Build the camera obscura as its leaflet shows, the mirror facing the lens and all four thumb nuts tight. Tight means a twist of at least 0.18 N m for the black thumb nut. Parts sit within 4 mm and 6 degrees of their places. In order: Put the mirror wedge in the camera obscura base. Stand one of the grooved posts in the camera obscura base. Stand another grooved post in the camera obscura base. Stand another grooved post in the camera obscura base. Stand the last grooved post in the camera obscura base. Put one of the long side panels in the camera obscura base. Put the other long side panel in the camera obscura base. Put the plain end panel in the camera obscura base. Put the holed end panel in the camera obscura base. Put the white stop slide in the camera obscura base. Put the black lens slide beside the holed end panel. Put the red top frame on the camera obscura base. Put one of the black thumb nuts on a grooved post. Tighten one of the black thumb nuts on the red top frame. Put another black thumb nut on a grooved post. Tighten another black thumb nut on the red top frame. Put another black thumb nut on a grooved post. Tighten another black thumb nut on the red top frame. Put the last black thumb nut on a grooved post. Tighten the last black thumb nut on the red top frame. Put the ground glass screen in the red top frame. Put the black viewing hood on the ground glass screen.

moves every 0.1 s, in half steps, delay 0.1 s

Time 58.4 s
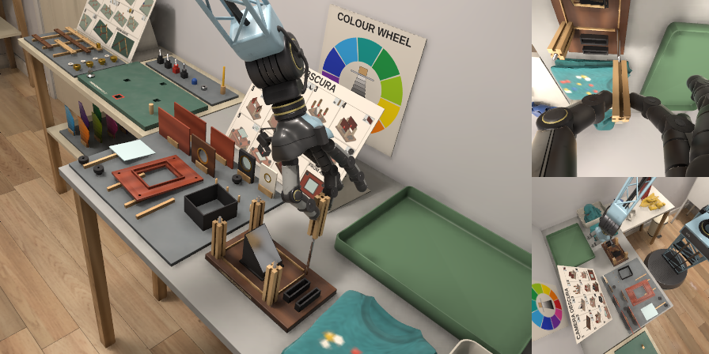C536 R541641422539587469569495572015t500480675i530595676m500518677r470595676e447499397

R503504499
hold
R500500500
R499500502
R497500501
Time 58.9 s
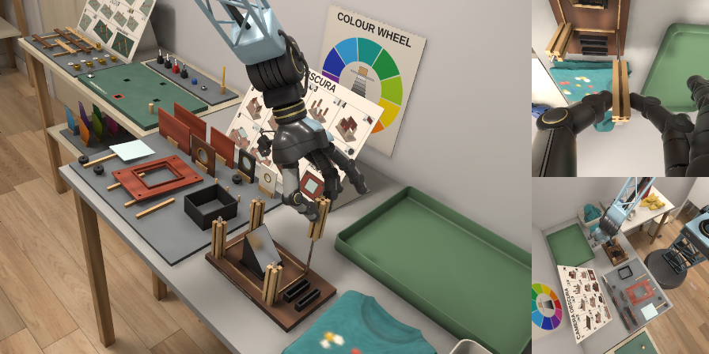C536 R541643422539587469569495572015t500480675i530595676m500518677r470595676e447500398

hold
R499502497
R501504498
R502506501
R503508503497500501500
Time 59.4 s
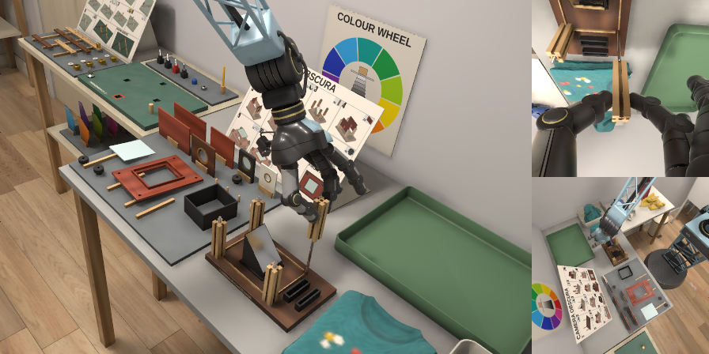C536 R541643422539587469569495572015t500480675i530595676m500518677r470595676e448500398

R502510505497500503500
R502510505497500503500
R501512503
R500510500
R499510497503500497500
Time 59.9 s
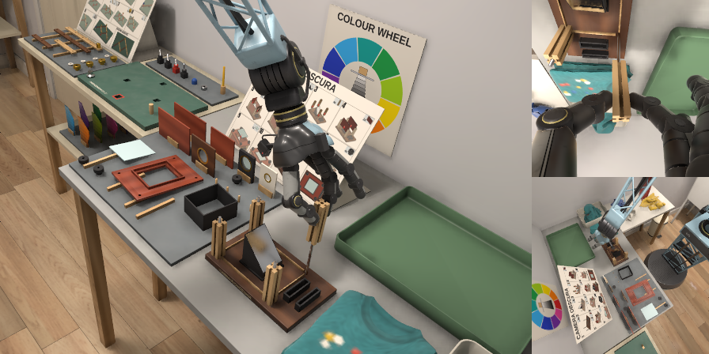C536 R541646423538586467569498572015t500480675i530595676m500518677r470595676e450502400

R499508497
hold
hold
hold
R498516499
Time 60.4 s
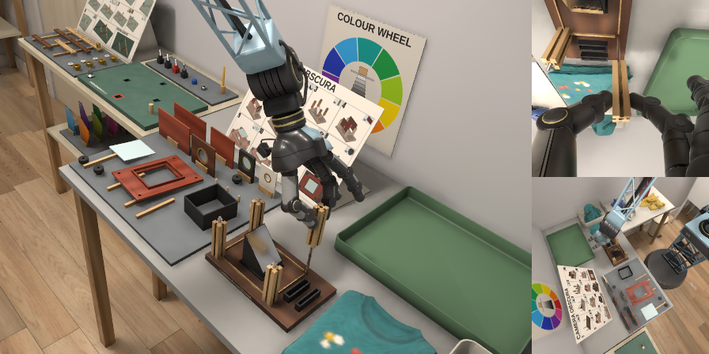C536 R541647422539586468569496572015t500480675i530595676m500518677r470595676e450502400

R500538500501500498500e519518506
R500562500
R501576498503500499500
R498572499
R498560499
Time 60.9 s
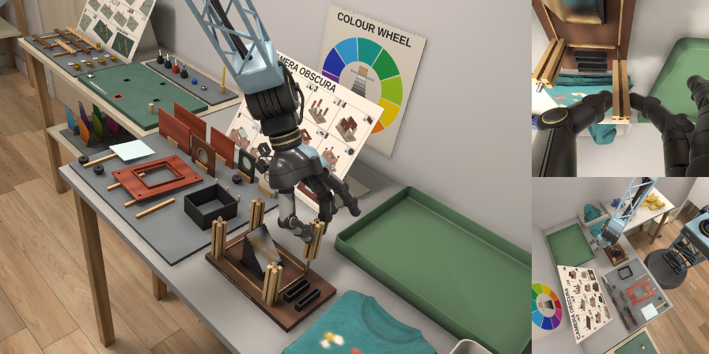C536 R541661422539587469569495572015t500480675i530595676m500518677r470595676e457510404

R500542500
R499524502
R500510500
hold
R500500500
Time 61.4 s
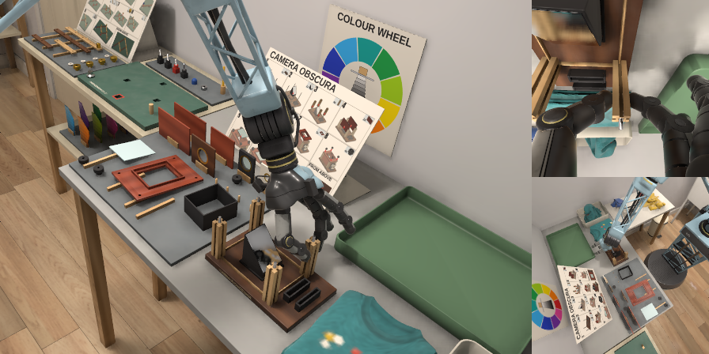C536 R541669422539586469569494572015t500480675i530595676m500518677r470595676e460514407

hold
Rt500520491m500469485
R500500500t500507497m500489496
Rt500499500m500500501
R500502500m500501500
Rt500499500
Rm500500499
R500498500t500497500m500502499
R498486499t500493500i500510495m500506500r500510495e496492490
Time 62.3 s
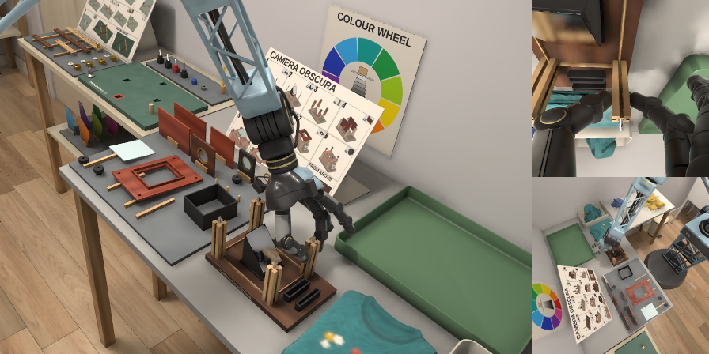C536 R541670422540587469569494572020t500477675i530595676m500521677r470595676e460514407

R498470499t500492500i500517491m500507500r500519489e489482485
R501450498t500495501i500517490m500505501r500520488e479472482
R501440503i500516489r500518488e474468480
R499446502i500513490r500511492e477472482
R498462499i500510493r500508494e484480487
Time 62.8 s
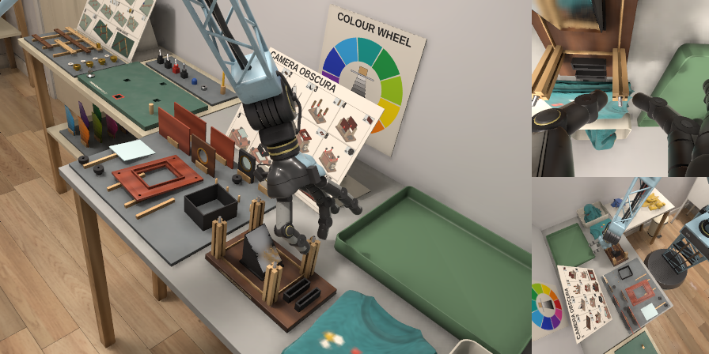C536 R541659422540586469569494572034t500470676i530615664m500527678r470618662e454507402

R500480500i500506495r500505496
Ri500503497
hold
Ri500505496
Ri500503497m500501500
